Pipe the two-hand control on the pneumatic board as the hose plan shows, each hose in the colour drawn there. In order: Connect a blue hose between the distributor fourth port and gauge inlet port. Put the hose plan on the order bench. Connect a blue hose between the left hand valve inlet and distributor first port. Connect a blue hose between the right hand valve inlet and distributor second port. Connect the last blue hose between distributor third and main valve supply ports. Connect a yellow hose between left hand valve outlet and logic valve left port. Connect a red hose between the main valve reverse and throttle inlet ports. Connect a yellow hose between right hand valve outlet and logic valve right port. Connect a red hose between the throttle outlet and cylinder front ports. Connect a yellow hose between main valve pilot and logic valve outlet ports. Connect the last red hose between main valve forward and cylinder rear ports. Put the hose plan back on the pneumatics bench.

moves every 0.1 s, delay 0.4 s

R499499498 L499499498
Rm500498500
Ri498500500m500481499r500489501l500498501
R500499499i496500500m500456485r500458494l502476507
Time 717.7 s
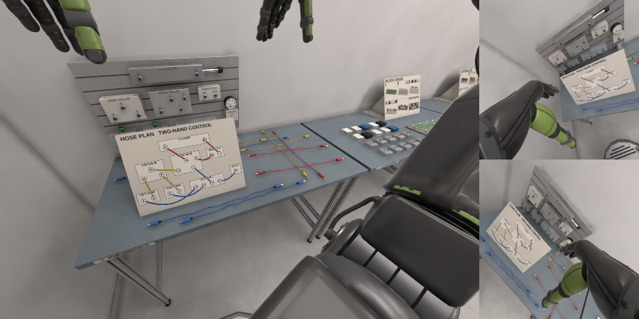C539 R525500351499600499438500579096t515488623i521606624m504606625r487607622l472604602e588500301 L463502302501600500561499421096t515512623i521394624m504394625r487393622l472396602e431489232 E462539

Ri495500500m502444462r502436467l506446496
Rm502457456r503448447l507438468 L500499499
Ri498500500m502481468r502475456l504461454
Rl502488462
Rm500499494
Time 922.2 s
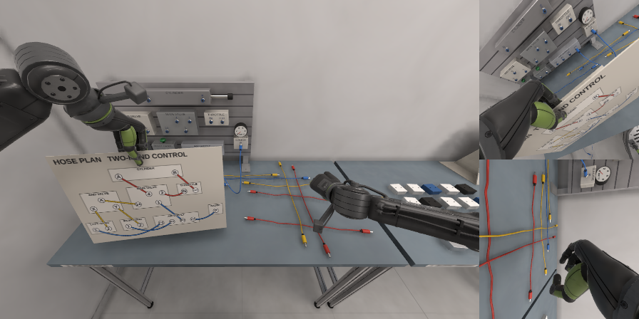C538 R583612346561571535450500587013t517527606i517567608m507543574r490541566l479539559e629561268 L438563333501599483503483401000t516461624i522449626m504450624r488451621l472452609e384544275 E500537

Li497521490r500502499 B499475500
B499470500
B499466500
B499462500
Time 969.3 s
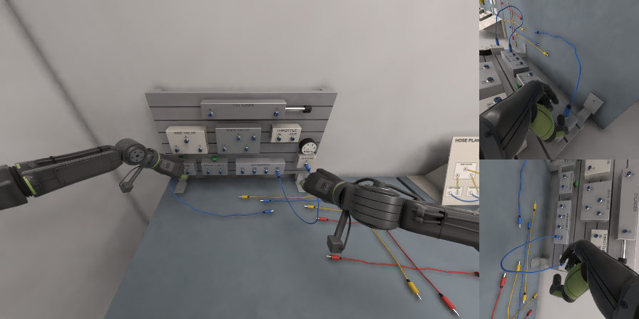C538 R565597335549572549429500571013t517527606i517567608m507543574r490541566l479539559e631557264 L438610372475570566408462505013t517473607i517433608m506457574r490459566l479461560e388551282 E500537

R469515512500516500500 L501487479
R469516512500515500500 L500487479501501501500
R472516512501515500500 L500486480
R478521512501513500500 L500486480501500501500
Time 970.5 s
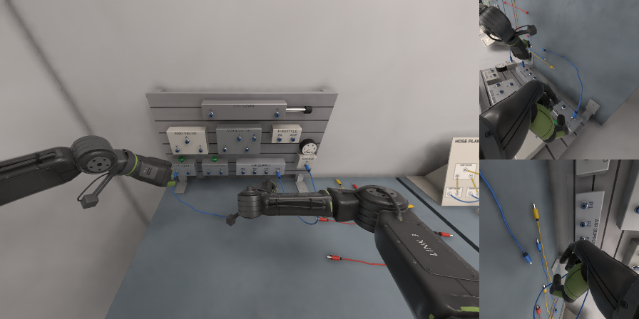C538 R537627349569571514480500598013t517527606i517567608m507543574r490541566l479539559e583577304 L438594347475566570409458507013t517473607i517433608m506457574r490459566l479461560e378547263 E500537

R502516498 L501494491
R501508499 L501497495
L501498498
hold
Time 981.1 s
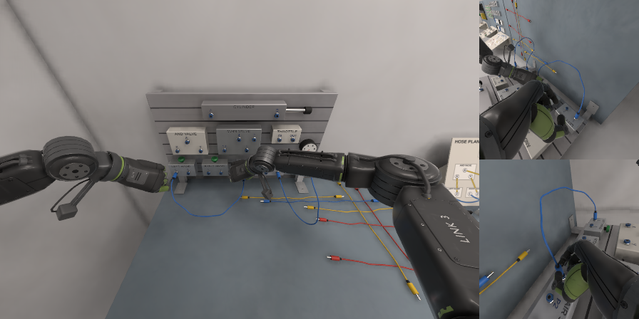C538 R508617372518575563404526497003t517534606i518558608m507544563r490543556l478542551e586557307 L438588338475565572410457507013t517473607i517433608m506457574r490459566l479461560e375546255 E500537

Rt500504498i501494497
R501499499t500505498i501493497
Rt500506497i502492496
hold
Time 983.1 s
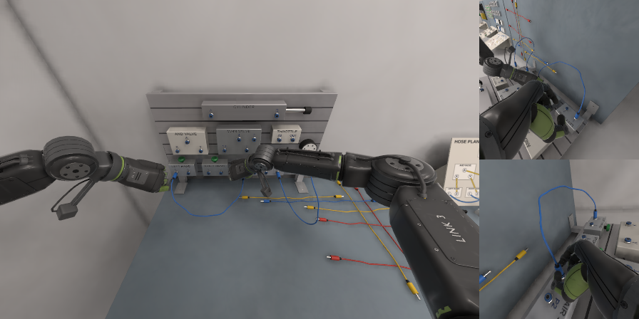C538 R507617374518575563404526497003t518533607i519558607m507545562r490543556l478542551e584557307 L438588339475565572410457507013t517473607i517433608m506457574r490459566l479461560e375546256 E500537

R502498506
hold
R502499506
R502499507
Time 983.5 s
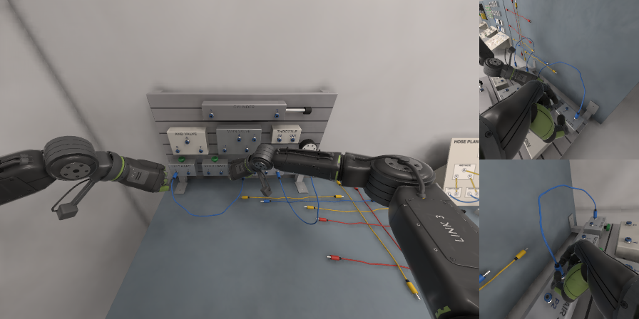C538 R507617375518575563404526497003t519533607i518558607m507545562r490543556l478542551e584557308 L438588339475565572410457507013t517473607i517433608m506457574r490459566l479461560e375546256 E500537

R502498507i504484490
hold
hold
hold
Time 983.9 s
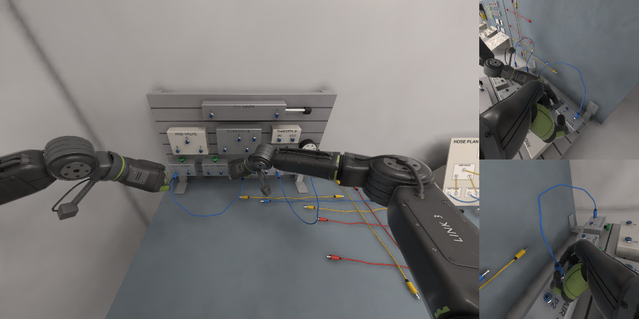C537 R507617375518575563404526496003t520533606i519557607m507545562r490543556l478542551e583558308 L438588339475565572410457507013t517473607i517433608m506457574r490459566l479461560e375546257 E500537

hold
R503498506
hold
R503498507t497517490
R503498508
hold
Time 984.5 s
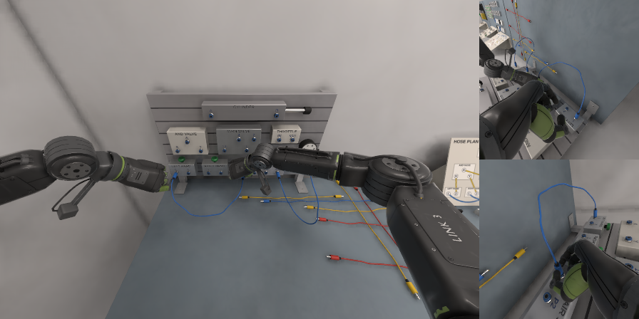C538 R507617376518575563404526496003t521534606i519557607m507545562r490543556l478542551e583558308 L438588339475565572410457507013t517473607i517433608m506457574r490459566l479461560e375546257 E500537

R504498507
hold
hold
R504498504
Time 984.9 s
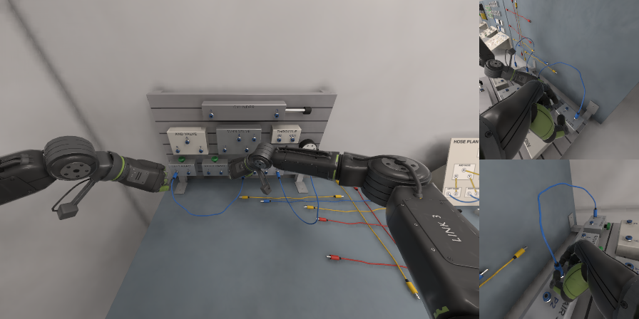C538 R507617376518575563404526496003t521534606i519557607m507545562r490543556l478542551e583558308 L438588339475565572410457507013t517473607i517433608m506457574r490459566l479461560e375546257 E500537

R504498503
R503498502
R503498501
R503498500t496517489i503483490
R503498499
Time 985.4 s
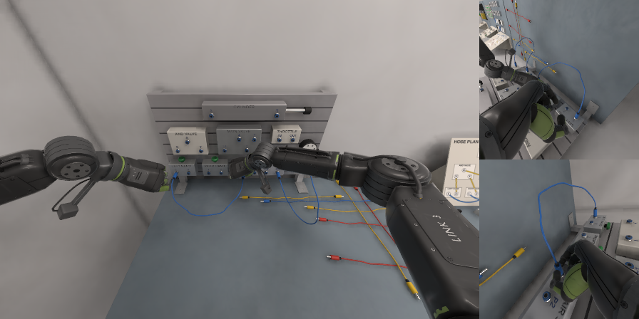C538 R507617377518575563404526496003t521534606i519557607m507545562r490543556l478542551e583558308 L438588339475565572410457507013t517473607i517433608m506457574r490459566l479461560e375546257 E500537

R503498498
R502498497
R501498497
R501498496
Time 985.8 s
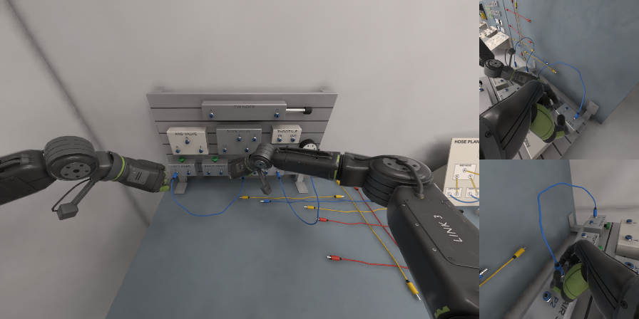C538 R507617376518575563404526496003t520534606i518558607m507545562r490543556l478542551e583558308 L438588339475565572410457507013t517473607i517433608m506457574r490459566l479461560e375546256 E500537

hold
Rt501515491i503482487
hold
hold
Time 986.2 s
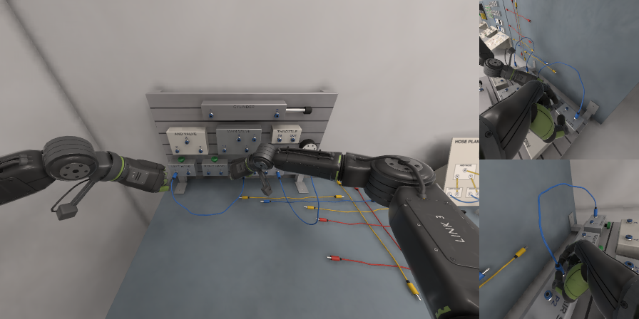C538 R508617375518575563404526497002t517535606i520558609m507545562r490543556l478542551e584557307 L438588338475565572410457507013t517473607i517433608m506457574r490459566l479461560e375546255 E500537

hold
R500497497
hold
R500497496
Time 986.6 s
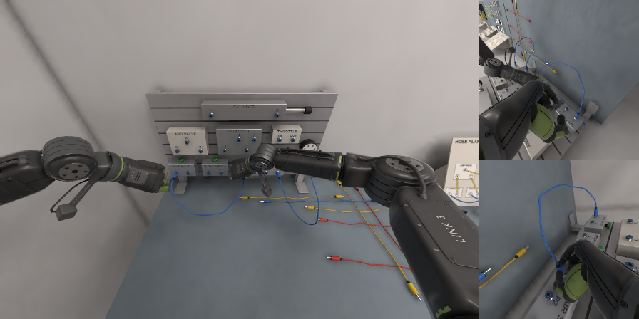C538 R508617375519575563404526497002t515535606i518558609m507545562r490543556l478542551e584557307 L438588338475565572410457507013t517473607i517433608m506457574r490459566l479461560e375546255 E500537

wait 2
R500497497t501508496i502490494
R500497498t500501500i500499500
Rt500498500i500502500
Rt500495501i500504500
Rt500493499i499509498m500499503r500499502l500499501
Rt501493500m500498507r500497503l500500503
Rt502497500i499505499m500498508r500498506l500499503
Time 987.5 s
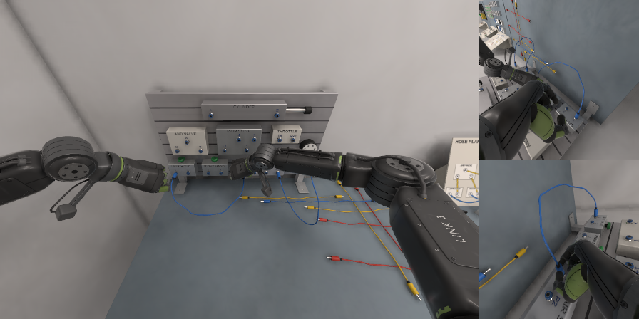C538 R508617374519575563404526497002t515534606i518558609m507545562r490543556l478542551e584557307 L438588338475565572410457507013t517473607i517433608m506457574r490459566l479461560e375546255 E500537

Ri500501500m499499507r500499504l501498506
Ri500499500m499500505r500500503
Rr500500502l500500503
R501498498m500500502r500500502l500500502
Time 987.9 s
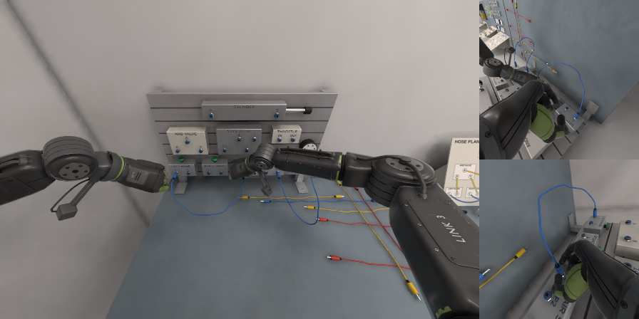C538 R508616375518575563404526497012t515528606i517566608m507544565r490542557l478541552e584557307 L438588338475565572410457507013t517473607i517433608m506457574r490459566l479461560e375546256 E500537

R499491496r500500502
R498482493r500500502
R504476487501501501500r500500502
R514475480502503501500r500500502l501499501
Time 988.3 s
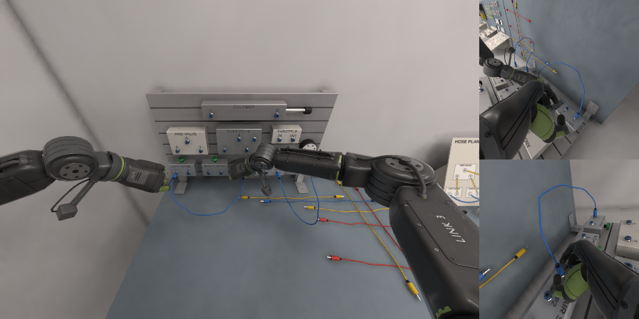C538 R508617375518575563404526497013t517527606i517567608m506543573r490540562l478540558e584557307 L438588338475565572410457507013t517473607i517433608m506457574r490459566l479461560e375546255 E500537

R524476475503504502500
R531478472503505503500e536488482
R535478472503506503500
R535478472503506503500
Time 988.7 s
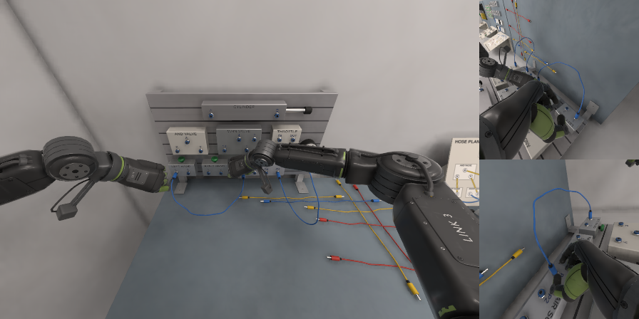C538 R508611372518575564403526497013t517527606i517567608m506543574r490540565l478540559e586554306 L438588338475565572410457507013t517473607i517433608m506457574r490459566l479461560e375546255 E500537

R535478471502506503500
R536479472502506502500
R538483477503508502500
R540488484503510503500
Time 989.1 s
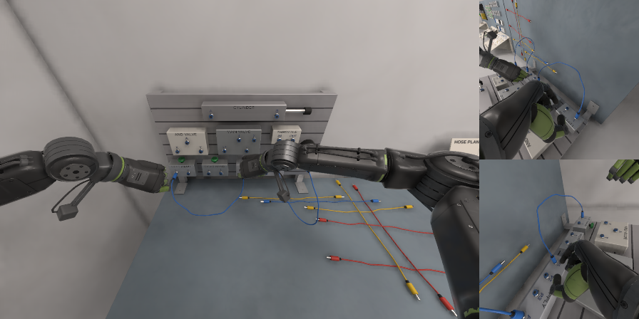C538 R519601361520572566403522505013t517527606i517567608m506543574r490540566l479539560e601550299 L438589339475565572410457507013t517473607i517433608m506457574r490459566l479461560e375546256 E500537

R544495492502512503500
R547501499501513502500
R548503502501514502500e520504471
R548502502501515503500
